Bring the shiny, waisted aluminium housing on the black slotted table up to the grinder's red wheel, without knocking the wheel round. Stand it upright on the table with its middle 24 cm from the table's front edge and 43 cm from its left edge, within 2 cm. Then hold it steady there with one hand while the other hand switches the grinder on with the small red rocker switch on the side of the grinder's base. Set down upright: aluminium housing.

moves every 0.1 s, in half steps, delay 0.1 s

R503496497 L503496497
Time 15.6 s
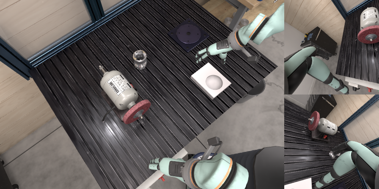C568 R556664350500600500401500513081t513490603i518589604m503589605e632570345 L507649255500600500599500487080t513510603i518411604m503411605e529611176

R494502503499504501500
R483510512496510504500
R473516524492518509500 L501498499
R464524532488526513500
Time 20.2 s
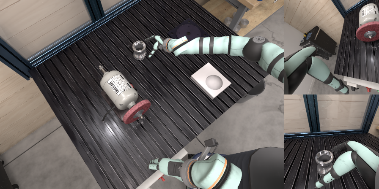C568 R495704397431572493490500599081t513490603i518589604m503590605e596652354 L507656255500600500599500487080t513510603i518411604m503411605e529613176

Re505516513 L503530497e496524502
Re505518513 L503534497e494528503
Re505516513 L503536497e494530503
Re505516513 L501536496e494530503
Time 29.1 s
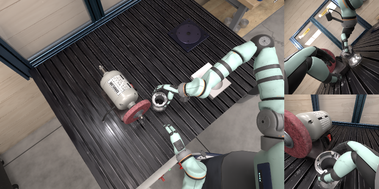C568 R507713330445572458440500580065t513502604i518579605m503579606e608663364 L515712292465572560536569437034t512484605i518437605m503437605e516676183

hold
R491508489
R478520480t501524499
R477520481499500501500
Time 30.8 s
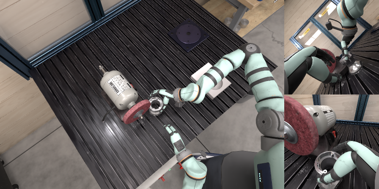C568 R502718326445572458440501580070t513498604i518581605m503581606e603677365 L515712292466572560536569437034t512484605i518437605m503437605e516675183

R528454534t500492499i500507499m500508499 L499494521
R523450546t500491498i500507499m500508499 L493492546
R495466558t500494499 L484492570e514494565
R464486568 L479494581500498500500e520494576
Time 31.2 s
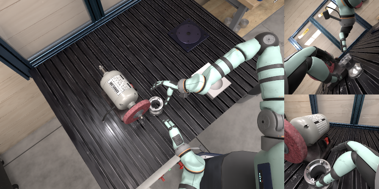C568 R506709335444572459440500580081t513490603i518589604m503588605e609659364 L513711300466572560536569437034t512484605i518437605m503437605e517676188

R447498571 L477506577e524508571
R443504570 L480518563e523518560
R446506561 L483524542e520524543
R451504550501500501500 L488522524e517524529
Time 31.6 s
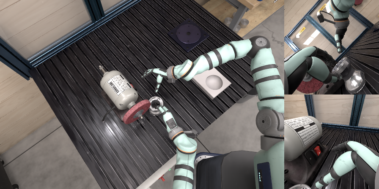C568 R494710351444572458440500580081t513489603i518589604m503590605e606666365 L508714316465572560536569437034t512484605i518437605m503437605e521677203

R463500537 L495510509e509514517
R477500525503500500500 L500500500e505506507
R489500512 Le502504504
hold
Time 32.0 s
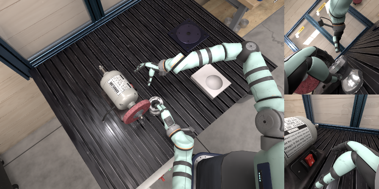C568 R486711359445572458440500580081t513489603i518589604m503590605e600674365 L507717318465572560536569438034t512484605i518437605m503437605e523680206

hold
hold
L500498500501500501500t500496500i500503500m500502501
L499500501t500493500i500505500m500504501
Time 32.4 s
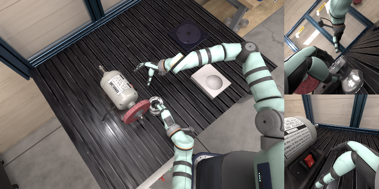C568 R486711359444572459440500580081t513489603i518589604m503590605e599674365 L507717318465572560536569438034t512484605i518437605m503437605e523680206

L500500500i500505500m500505500
Lt500494500i500505500m500506500
Lt500495500i500505500m500506500
Lt500495500i500505500m500506500
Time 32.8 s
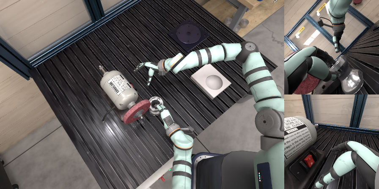C568 R486711359444572459440500580081t513489603i518589604m503590605e599674365 L506718319465572560536570438020t513476605i518443605m504443606e523681207

Lt500495500i500506500m500506500
Rt508505502i500503499m501501500 Lt500494500i500501500m500506500
Rt532524501i501513494m501508499 Lt500499499m500506499
Rt549549489i502521488m500520495 Li500500499m500504499
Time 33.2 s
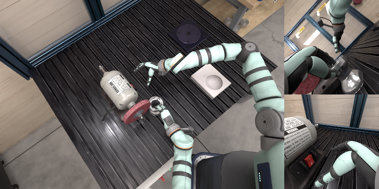C568 R486711359444572459440499580081t517492604i518591604m503590605e599674365 L506718319465572560536570438012t513473605i518445606m503450606e523681207

Rt541570471i503524483m500529489 Lt500493498i500507498m500502499
Rt508575460i503520483m500529483 Lm500501499
Rt486555468i503513486
Rt485527483i501505494 Lt501494499
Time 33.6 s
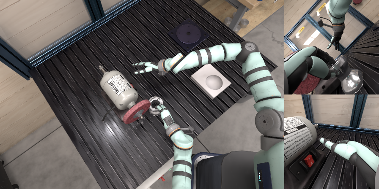C568 R486711359444572459440500580039t564568573i521617586m503623592e599674365 L506718319465572560536570438011t512472605i518446606m503450606e523681207

Rt488509497i499497503m500501499 Lm500502499
Rt495495505i494477517m499480513
Rt492482510i492451523m500435513
Rt485470508i495434515m501415483
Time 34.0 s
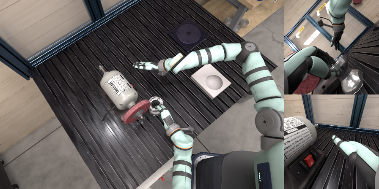C568 R486711359444572459440499580015t548582568i518604596m503615597e599674365 L506718319465572560536570438011t513472605i518446606m503450606e523681207

Rt475463500i498448504m502436463
Rt477468494i500471498m501472465
Rt485480496i500491498m501495485
Rt492490497i500497499m501498494
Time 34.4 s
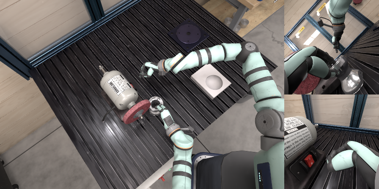C568 R486711359444572459440499580000t524543570i514545606m505537568e599674365 L506718319465572560536570438011t513472605i518446606m503450606e523680207

Rt497498499i500497499m500499496
Rt499499499i500497499 Lt501491497i499508498m500503498
Rt499499499 Lt501487496i499511498m500505498
Lt501486495i499511497
hold
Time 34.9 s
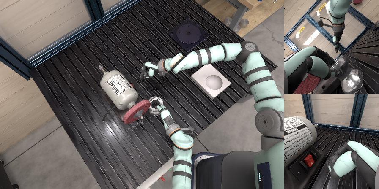C568 R486711359444572459440499580000t519537568i515540604m505536563e599674365 L507718319465572560536570438010t513471605i518446606m503451606e523680207

Rt499500500 Li500511496
R497498494
R481502482
R465504470
R458504466
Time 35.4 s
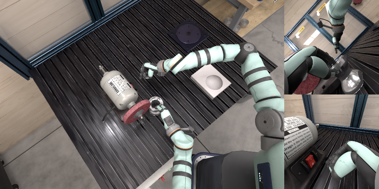C568 R484711358444572459440499580000t518537568i515539604m505536563e597677365 L507717319465572560536570438009t513470604i518446606m503451606e523680207

R461502466499500501500
R471498473
R482496484500500500500
R494496492
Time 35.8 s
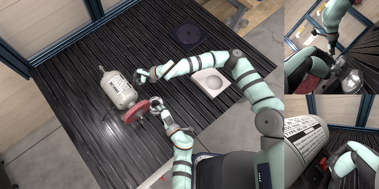C568 R475712351444572458440500580000t518537568i515539604m505536563e588683362 L507717319465572560536570438009t513470604i519446606m503451606e523680207

R503496497
R517492508
R530490520 Lt501488496m501505497
R545486531
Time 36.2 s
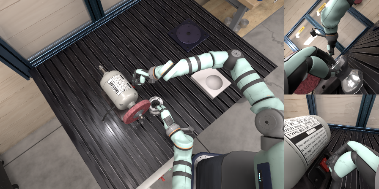C568 R475712351445572458440500580000t518537568i515539604m505536563e589683362 L506718319465572560536570438009t513470604i519446606m503451606e523680207

R554484536
R555484538
R548486534
R538488524
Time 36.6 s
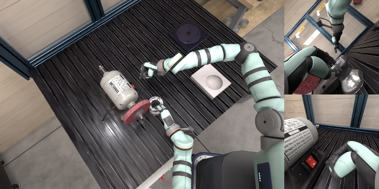C568 R486710360444572458440500580000t518537568i515539604m505536563e600674365 L506717319465572560536570438009t513470604i519446606m504451605e523680207

R525492515
R512494505
hold
hold
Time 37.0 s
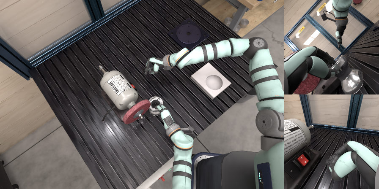C568 R492708364444572458440500580000t518537568i515539604m505536563e604667365 L506717319465572560536570438009t513470604i519446606m504451605e523680207

hold
hold
hold
hold
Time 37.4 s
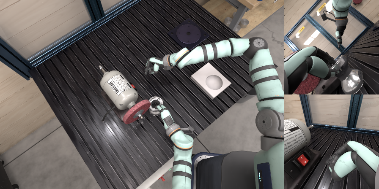C568 R492708364445572458440500580000t518537568i515539604m505536563e604667365 L506717319465572560536570438009t513470604i519446606m504451605e523680207

hold
Lt502490497
Lt501495499i499505499m500502499
Lt500501500i500499500m500499500
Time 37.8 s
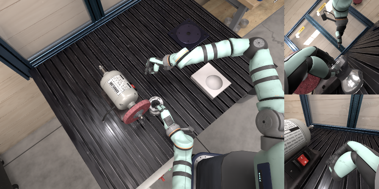C568 R492708364445572458440500580000t518537568i515539604m505536563e604667365 L506717319465572560536570438009t513470604i519446606m504451605e523680207

hold
Lt500502500i500498500m500498500
Lt500502500i500498500m500498500
Lt500504500i500496500m500496500
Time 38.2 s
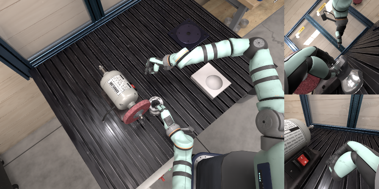C568 R492708364445572458440500580000t518537568i515539604m505536563e604667365 L507718319465572560536570438012t513472604i518444606m504449606e523680207

Lt500511500i500492500m500491500
Lt500513499i500492499m500489499
Lt500509500i499496500
Li499499500
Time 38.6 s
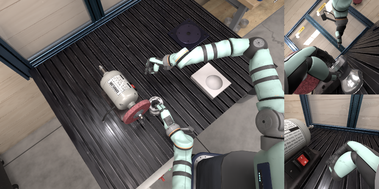C568 R492709364445572458440500580000t518537568i515539604m505536563e604667365 L506718319465572560536570438029t513481605i518437606m504441606e524681207

R503496497
hold
hold
hold
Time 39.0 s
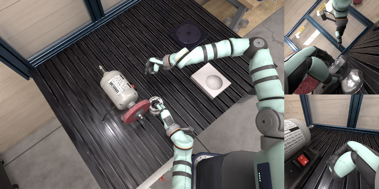C568 R492708364445572458440500580000t518537568i515539604m505536563e604667365 L506718319465572560536570438036t512485605i517436606m504436605e523681207

L511482483
L520466467
L527454454e482464464
L532444445e481456458
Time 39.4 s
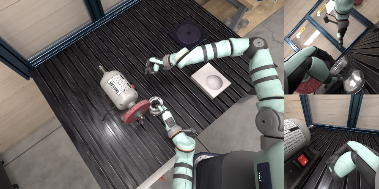C568 R492709364445572458440500580000t518537568i515539604m505536563e604667365 L508714316465572560536570438036t513485605i517436606m504436605e522679203

L535442442e483458454
L532444445e487462458
L524456457e492470468
L517468470e495478479
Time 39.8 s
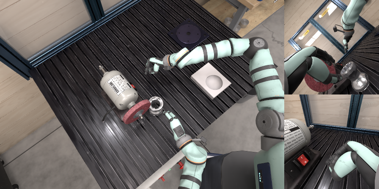C568 R492708364445572458440500580000t518537568i515539604m505536563e604667365 L515704305465571560536570438036t513485605i517436606m504436605e518669193

L512482484
L505492494
hold
hold
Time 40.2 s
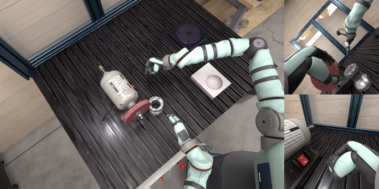C568 R492709364445572458440500580000t518537568i515539604m505536563e604667365 L518699300465572560536570438036t513485605i517436606m504436605e517666190

hold
hold
hold
hold
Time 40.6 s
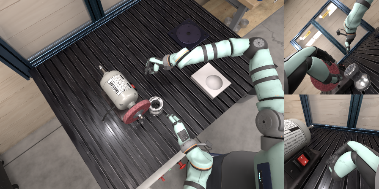C568 R492708364445572458440500580000t518537568i515539604m505536563e604667365 L518699300465572560536570438036t513485605i517436606m504436605e517666190

hold
hold
hold
hold
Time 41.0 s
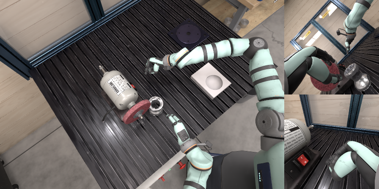C568 R492709364445572458440500580000t518537568i515539604m505536563e604667365 L518699300465572560536570438036t513485605i517436606m504436605e517666190

hold
hold
hold
hold
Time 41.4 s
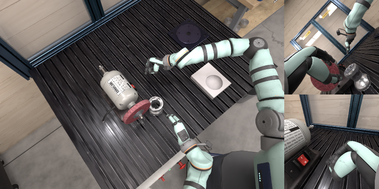C568 R492709364445572458440500580000t518537568i515539604m505536563e604667365 L518699300465572560536570438036t513485605i517436606m504436605e517666190

hold
hold
hold
hold
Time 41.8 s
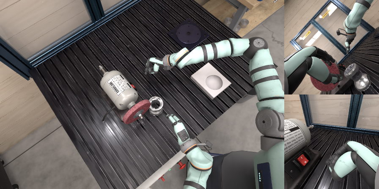C568 R492708364445572458440500580000t518537568i515539604m505536563e604667365 L518699300465572560536570438036t513485605i517436606m504436605e517666190

hold
hold
hold
hold
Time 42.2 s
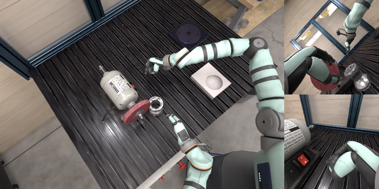C568 R492709364445572458440500580000t518537568i515539604m505536563e604667365 L518699300465572560536570438036t513485605i517436606m504436605e517666190

done
